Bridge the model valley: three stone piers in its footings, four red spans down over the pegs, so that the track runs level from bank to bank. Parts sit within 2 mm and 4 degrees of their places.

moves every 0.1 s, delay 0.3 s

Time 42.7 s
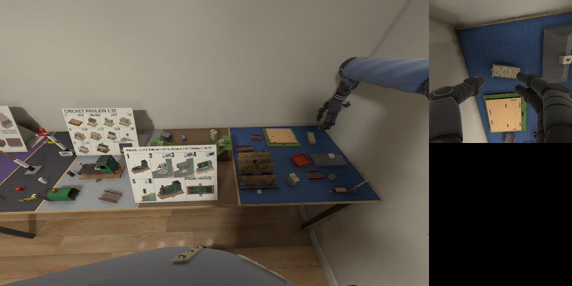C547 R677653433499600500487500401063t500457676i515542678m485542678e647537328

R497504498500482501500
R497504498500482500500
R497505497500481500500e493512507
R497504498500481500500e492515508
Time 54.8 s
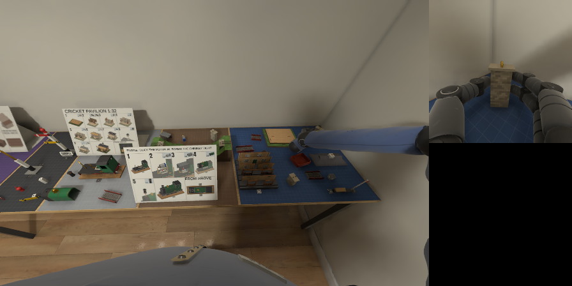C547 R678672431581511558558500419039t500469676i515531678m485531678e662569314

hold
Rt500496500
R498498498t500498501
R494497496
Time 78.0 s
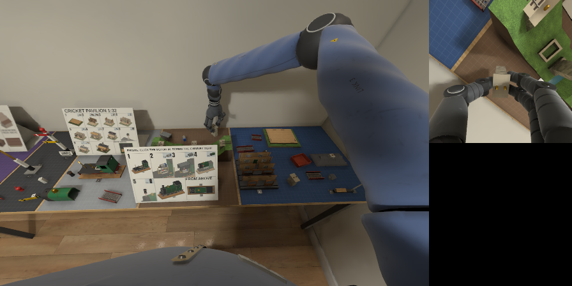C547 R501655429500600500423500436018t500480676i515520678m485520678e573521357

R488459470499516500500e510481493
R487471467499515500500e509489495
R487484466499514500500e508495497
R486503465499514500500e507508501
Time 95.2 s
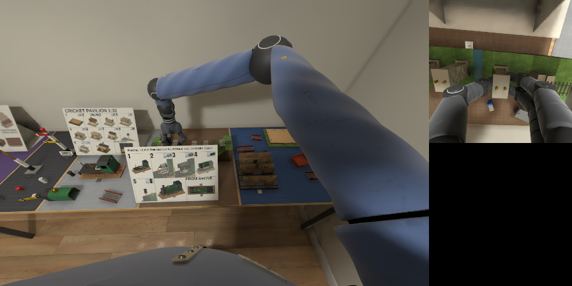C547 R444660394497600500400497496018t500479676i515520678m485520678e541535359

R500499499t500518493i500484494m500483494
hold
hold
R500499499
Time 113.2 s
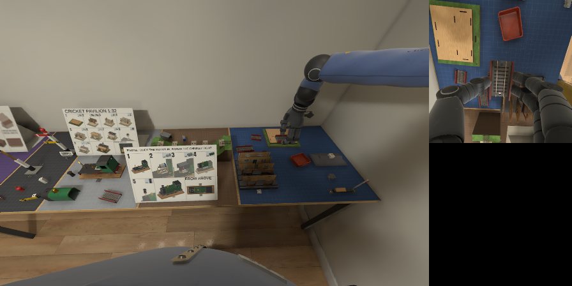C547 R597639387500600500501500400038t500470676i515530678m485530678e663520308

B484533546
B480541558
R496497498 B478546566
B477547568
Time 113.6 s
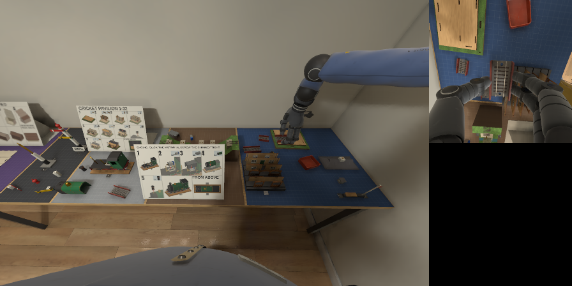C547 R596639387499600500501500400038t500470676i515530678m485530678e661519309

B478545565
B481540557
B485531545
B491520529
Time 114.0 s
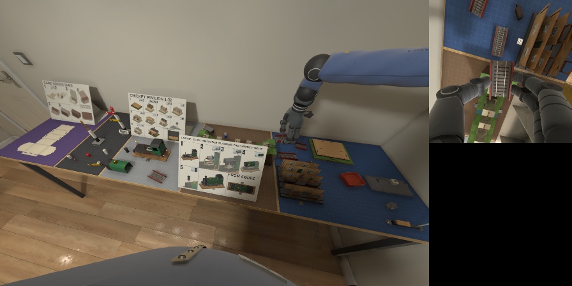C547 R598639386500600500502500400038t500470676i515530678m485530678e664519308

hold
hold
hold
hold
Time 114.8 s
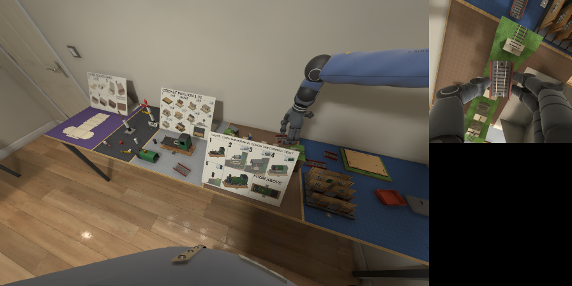C547 R597639387500600500501500400038t500470676i515530678m485530678e663520308

hold
hold
R497494500e498496501
R493490501500501500500e494489503
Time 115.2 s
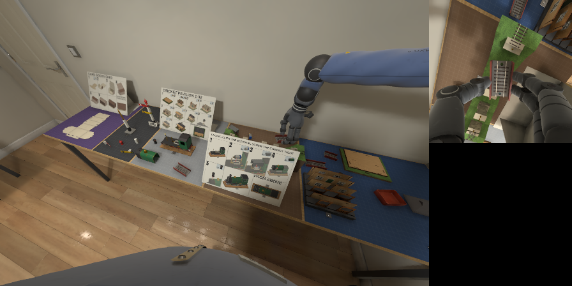C547 R597639387500600500501500400038t500470676i515530678m485530678e664520308

R483491504500503500500e486484510
R471497507500504500500e480492519
R459501513500505500500e475500527
R452505515500507500500e471506532
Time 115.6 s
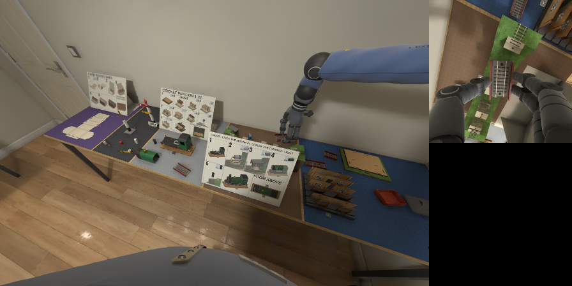C547 R594637388500600500499500400038t500470676i515530678m485530678e660515310

R448504517501509500500e467505533
R447503516501510500500
R446502516501510500500
R446503516501510500500
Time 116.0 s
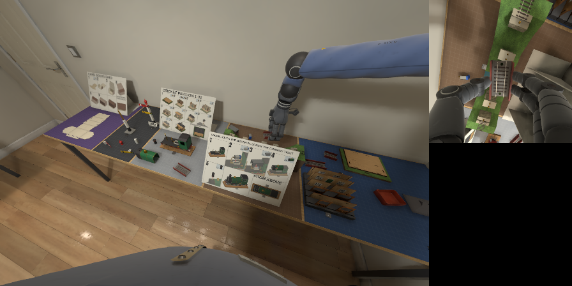C547 R573639395500600500488500401038t500470676i515530678m485530678e648515323

R449506515500509501500
R453507514500508501500e465510525
R460509512501507500500
R467511509501505500500
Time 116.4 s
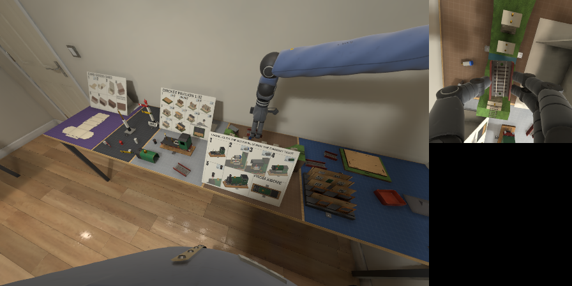C547 R554640401500600500475500403038t500470676i515530678m485530678e633519336

R478515506501503500500
R487517503501502500500
R495514501
R498508500
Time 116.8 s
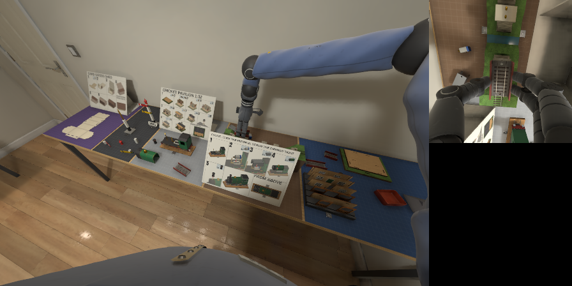C547 R541646406501600500468500405038t500470676i515530678m485530678e621522343

R498504499
hold
hold
R499499499
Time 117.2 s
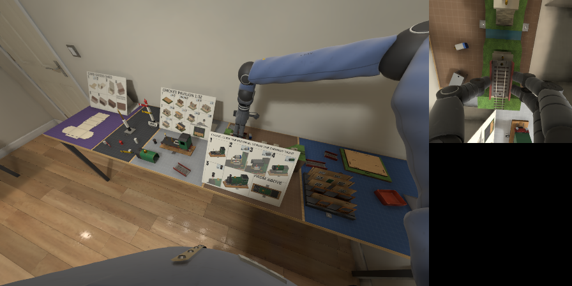C547 R540650406500600501467501406038t500470676i515530678m485530678e620526345

hold
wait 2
R498500499499501500500
R497502499498501500500
R498503500
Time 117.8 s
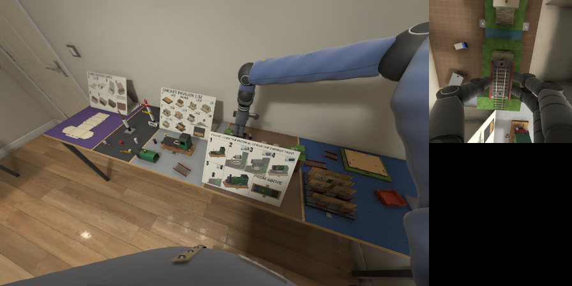C547 R540651406500600501467501406038t500470676i515530678m485530678e620526345

R499503500
R499503499
R499503499
R499503499
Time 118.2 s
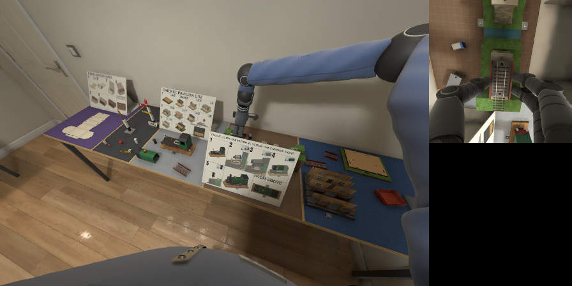C547 R539652406500600499466499406038t500470676i515530678m485530678e619527345

R499504499
R499503499
R499502499
hold
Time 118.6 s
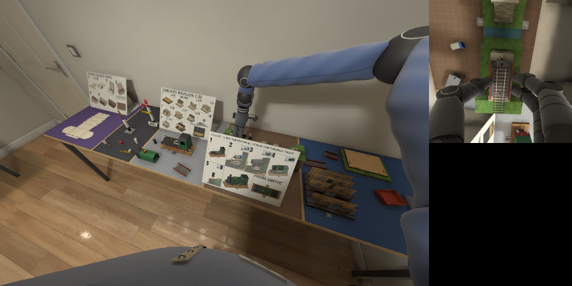C547 R539654406500600499466499406038t500470676i515530678m485530678e619529346

Rt500518494i500485496m500485496
hold
hold
R499499499
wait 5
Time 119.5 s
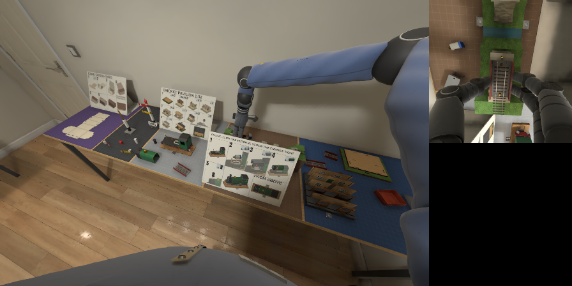C547 R539655406500600499466499406042t500468676i515532678m485532678e619529346

hold
hold
Rt500513496i500489497m500489497
Rt500504499i500497499m500497499
Rt500499500i500501500m500501500
Rt500498500i500502500m500502500
R499499499t500497500i500503500m500503500
Rt500496500i500504500m500504500
Rt500493500i500506500m500506500
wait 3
R499497499
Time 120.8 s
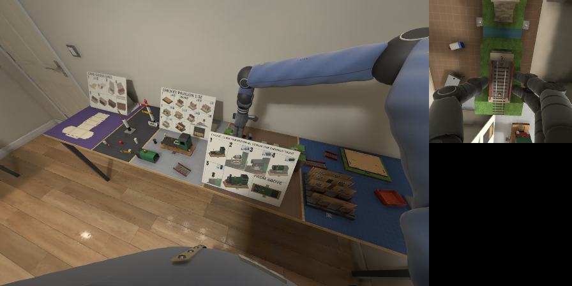C547 R539655406500600499466499406052t500462676i515537678m485537678e619529346

R498494500
R499488499
R504480498
R513473496t500494500i500506500m500506500
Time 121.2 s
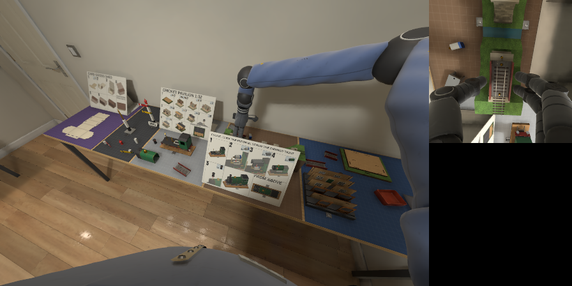C547 R539654406500600499466499406056t500460676i515539678m485539678e619528346

R527474492t500493500i500507500m500507500
R540479487
R549484486500499500500e538490474
R551489485e537491473
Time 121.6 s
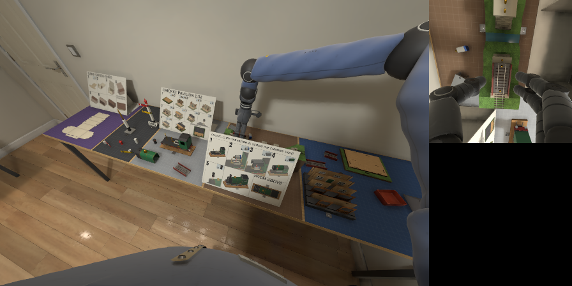C547 R545645404500600500466500406064t500456676i515543678m485543678e625523341

R551491485499499500500
R551493485499499500500
R552495485
R552495485500499499500e534499469
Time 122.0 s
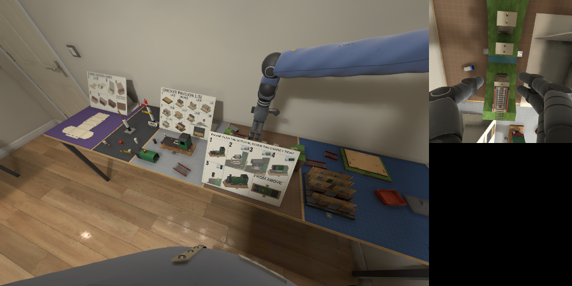C547 R566640399500600500467500406069t500453676i515545678m485545678e641519329

R552496485e531498469
R552497484500499499500e530501469
R552498485e530504468
R552498485500499500500e527502468
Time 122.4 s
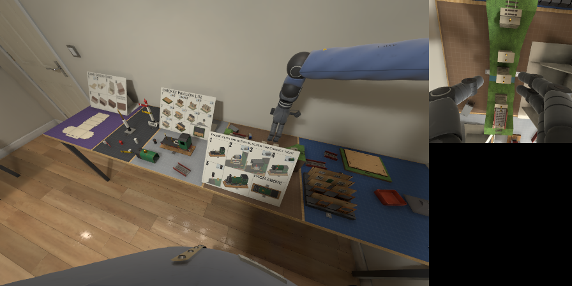C547 R589638393500600500469500405069t500453676i515545678m485545678e656518316

R552500485
R552500485500499499500
R552502485500499499500
R552504485e521508470
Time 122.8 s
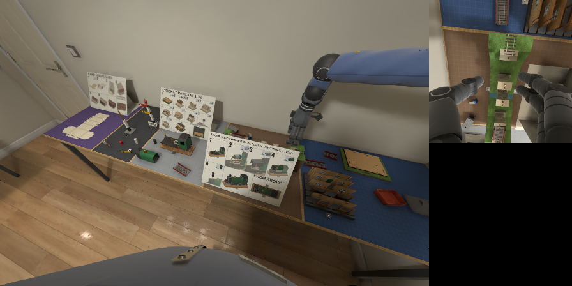C547 R611639387499600500470500405069t500453676i515545678m485545678e669519301

R552506485500499499500e519507471
R550509485e517509473
R548514485e516513475
R545519486500499499500e514514478
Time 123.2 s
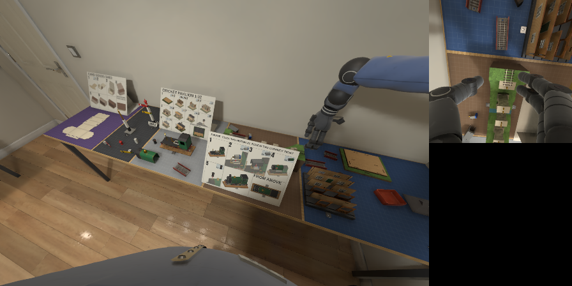C547 R634641381500600500471500404069t500453676i515545678m485545678e678521288

R536525489e510515486
R525528492e506517494
R514526495e503514499
R506522498
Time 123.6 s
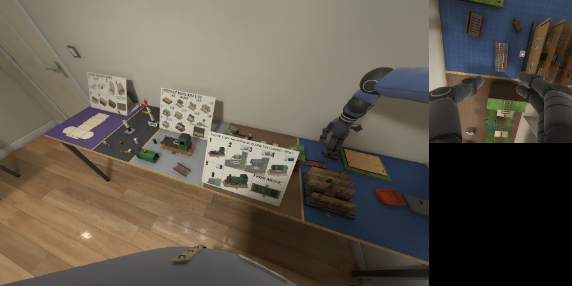C547 R653649375500600500473500404069t500453676i515545678m485545678e684527278

R501515499
R499509499
R499503499
hold
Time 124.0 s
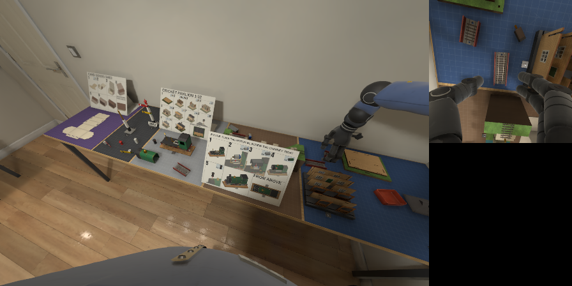C547 R657659374500600499473499404069t500453676i515545678m485545678e684531278

hold
R499499499t500501500i500499500m500499500
R498503499t500505500i500495500m500495500
R498509499
R497519499i500495500m500495500
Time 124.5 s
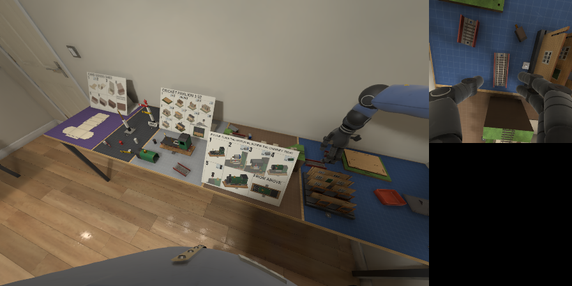C547 R657661374500600500473500404069t500453676i515545678m485545678e684532278

R498527499t500506500i500496500m500496500
R498530499t500501500i500499500m500499500
R498527499t500506499i500495499m500495499e502525502
R498523499501499500500t500499500i500501500m500501500
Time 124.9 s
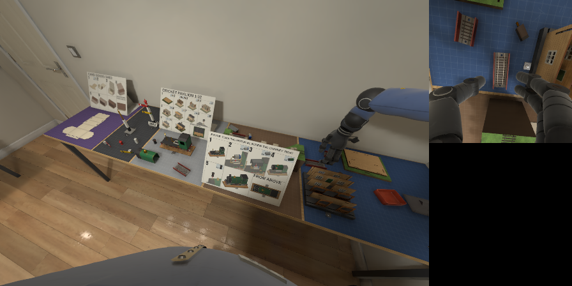C547 R656667374500600499473499404060t500458676i515540678m485540678e684536281

R500520499t500502500i500498500m500498500
R499514499t500502500i500498500m500498500
R498509499t500501501i500498501m500498501
R498504499t500504500i500496500m500496500
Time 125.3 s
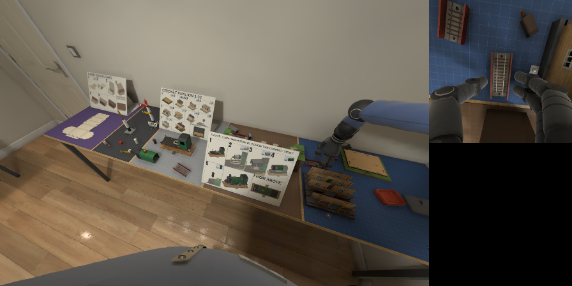C547 R656679374500600499473500404054t500461676i515538678m485538678e684543282

Rt500499501i500500501m500500501
hold
hold
R500503500t500505500i500495500m500495500
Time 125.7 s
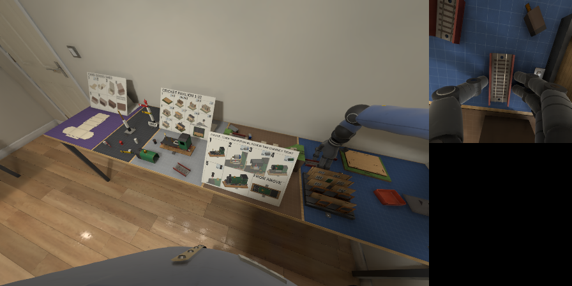C547 R656682374500600499474500404049t500464676i515536678m485536678e684545283

R500503500
R500499500t500505500i500495500m500495500
R500493500t500505500i500495500m500495500
R499482500t500504500i500495500m500495500
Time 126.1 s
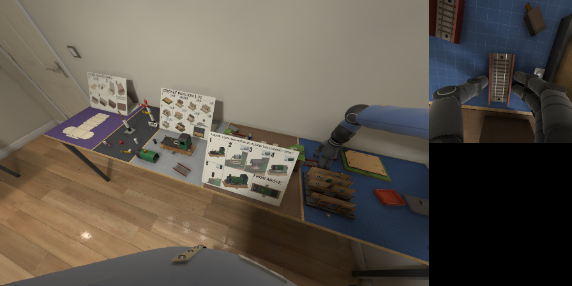C547 R657682374500600499474499404050t500464677i515537678m485536678e684545283

R498473499t500504499i500497499m500497499
R498474498t500513496i500490498m500490498
R499482498t500522492i500485495m500485495
R499491500i500485496m500485496
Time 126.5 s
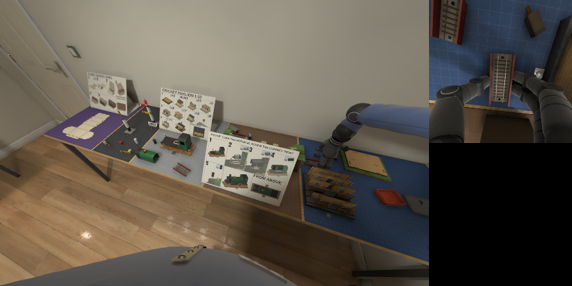C547 R656678374500600500473500404041t500468677i515532678m485532678e685542280

Ri500484496m500484496
Rt500519494i500485496m500485496
Rt500518494
R499497498
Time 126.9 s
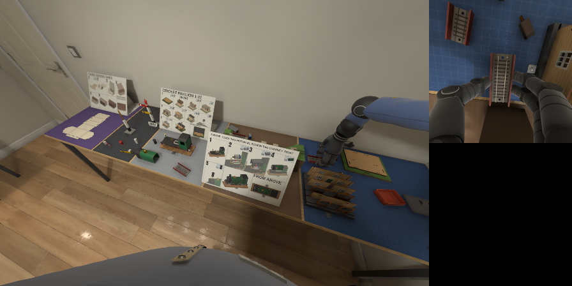C547 R657672374500600500473500404038t500470676i515531678m485531678e685541280

R499492498
R498485499e500494499
R495475501500501500500e499490500
R490465502i500486496m500486496e498487501
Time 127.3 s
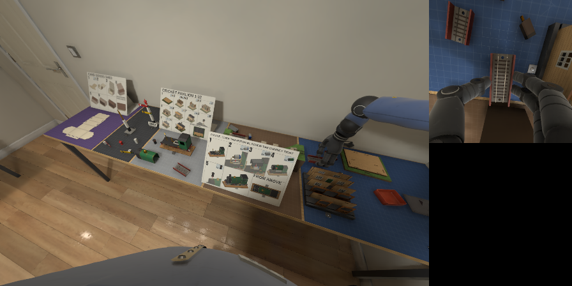C547 R657672374500600500473500404038t500470676i515531678m485531678e685541279

R482457504e497484502
R474452506e494481507
R465454507499501500500e491481513
R459460509e489482517
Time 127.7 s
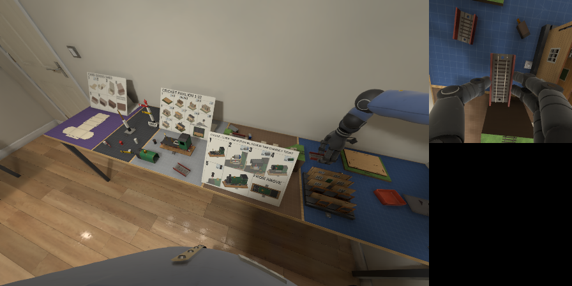C547 R653658375500600501472501404038t500470676i515531678m485531678e685534278

R454467511499501500500e483478525
R450474512e479472528
R447482513499501500500e477479532
R444490513e478491533
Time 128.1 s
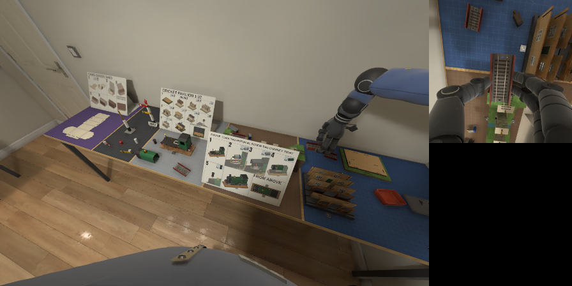C547 R640643378500600501471501404038t500470676i515531678m485531678e680525285

R444497513500501501500e477498534
R444500513500501501500e476500534
R444502513e474501535
R443503513500501500500
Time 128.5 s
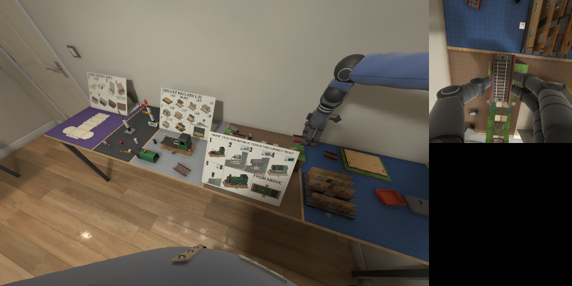C547 R618637384501600500470500405038t500470676i515531678m485531678e671518299

R443503513
R444503512500501501500
R446503512500501501500e470503531
R449503512
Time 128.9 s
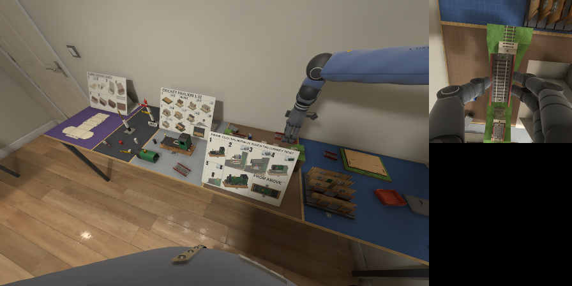C547 R594639390501600500469500405038t500470676i515531678m485531678e658518314

R455504511501501500500
R463506508
R473509505
R483512503
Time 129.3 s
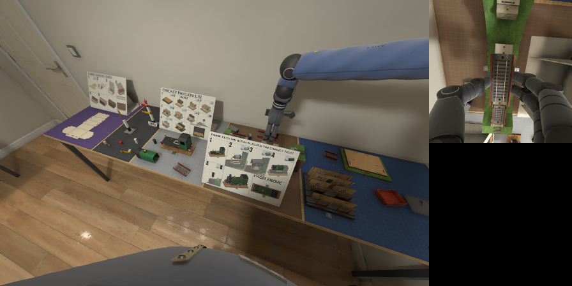C547 R573641395500600499468499405038t500470676i515531678m485531678e645519327

R491511501
R497507500
R499504499t500517495
R499502499
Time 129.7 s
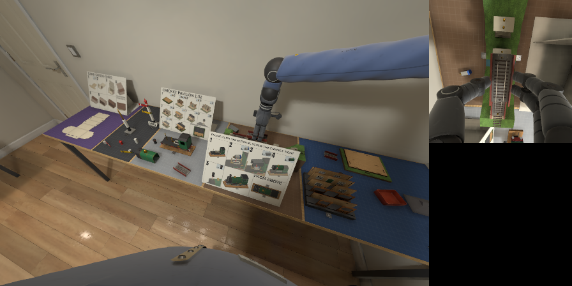C547 R563645398500600500467500406038t500470676i515531678m485531678e640523332

hold
hold
hold
R499499499499500501500
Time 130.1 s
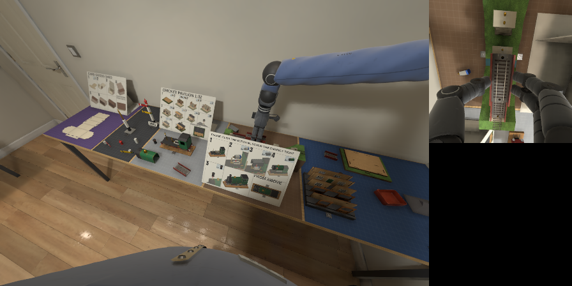C547 R563648398500600500467500406038t500470676i515531678m485531678e640524332

R500500499498500501500
R501502500498500501500
R500503500
R499504499
R498504499
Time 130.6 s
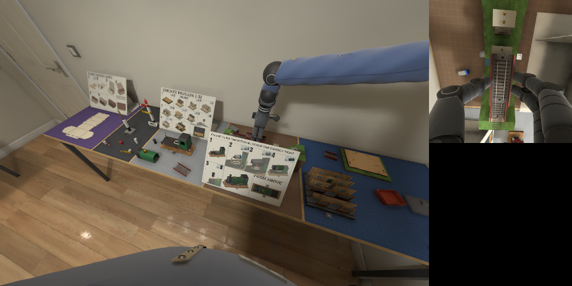C547 R563648398499600498467498406038t500470676i515531678m485531678e640525332

R498504499
R498504500
R498504500
R498504500
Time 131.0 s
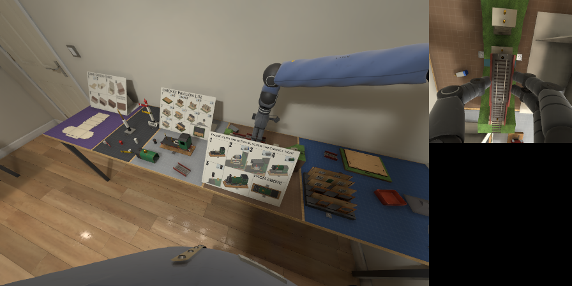C547 R563650398499600498467497406038t500470676i515531678m485531678e640526333

R498504499
R499504499
R499503499
R499503499
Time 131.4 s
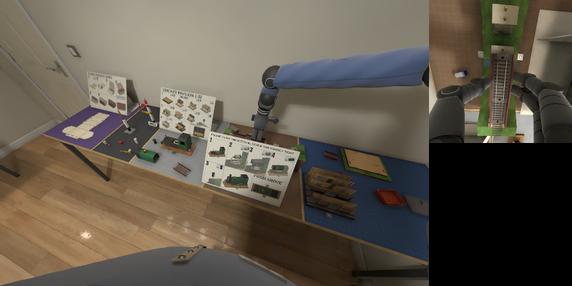C547 R563653398499600498467497406038t500470676i515531678m485531678e639528333

R498503499
R498502499
R499502499
hold
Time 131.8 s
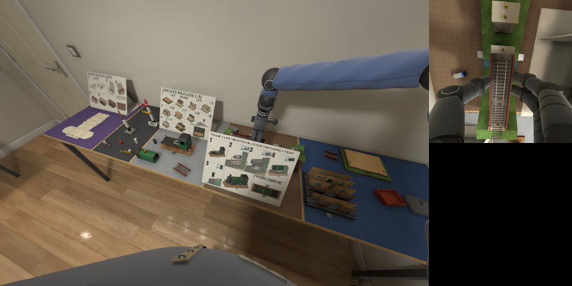C547 R563655398499600498467497406038t500470676i515531678m485531678e639529334

hold
hold
R499499499500500500500
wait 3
R499498499
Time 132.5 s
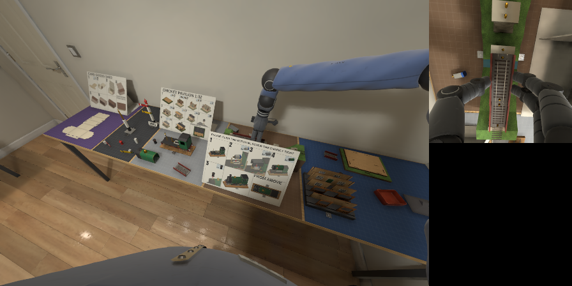C547 R563655398499600498467498406038t500470676i515531678m485531678e640529334

hold
hold
hold
Rt500513496i500490498m500490498
Rt500504499i500497499m500497499
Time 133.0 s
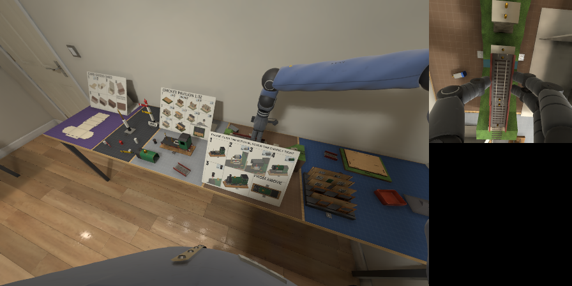C547 R563654398499600498467498406038t500470676i515531678m485531678e640529333

Rt500499500i500501500m500501500
Rt500498500i500502500m500502500
Rt500497500i500503500m500503500
Rt500495500i500504500m500504500
Rt500492500i500506500m500506500
Rt500494500i500504500m500504500
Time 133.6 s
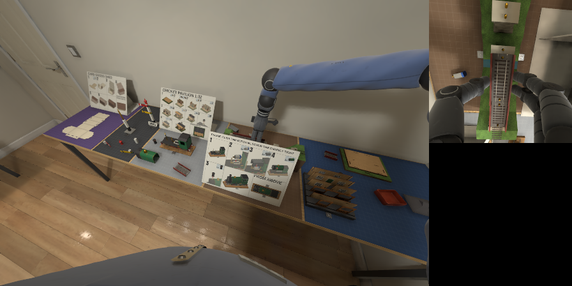C547 R563654398499600498467498406044t500467676i515534678m485533678e640529333

hold
hold
hold
R499495499
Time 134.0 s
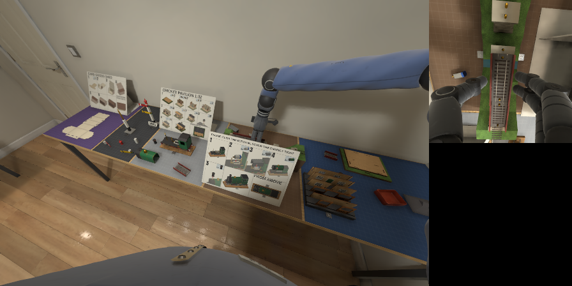C547 R563654398499600498467498406056t500460676i515538678m485538678e640529333

R500490499
R504481498
R512474498499501500500t500495500i500505500m500505500
R527473497t500493500i500507500m500507500
R541477497500501499500
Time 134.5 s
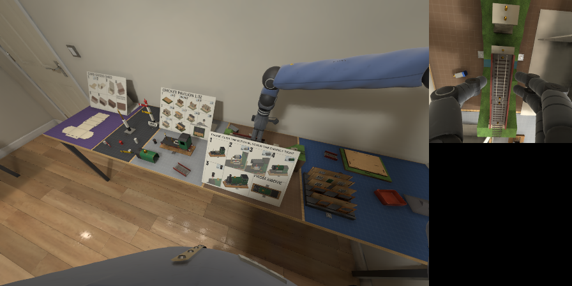C547 R564649398498600498467498406056t500460676i515539678m485538678e641527332

R550483496500502499500e528491474
R552487495500502500500e527492473
R553489496500502500500
R552491496500502499500
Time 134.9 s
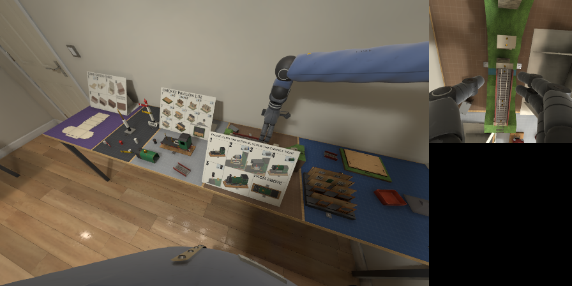C547 R579642397499600498465497406068t500454676i515545678m485545678e650522323

R553493496500502499500
R553495495500502499500
R553495495501502499500e521501475
R553495496501502499500e518500477
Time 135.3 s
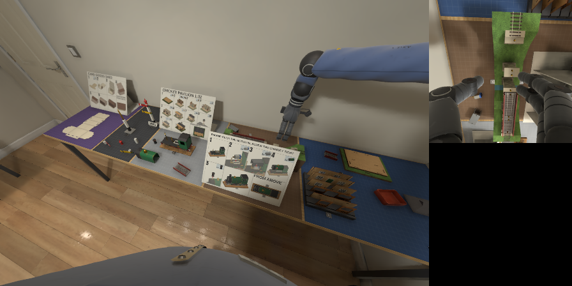C547 R602638396498600498462498407069t500454676i515545678m485545678e661520311

R553496495500502499500e517502478
R553497495500503499500e515504480
R554499496e514504481
R554501496501502499500e513505482
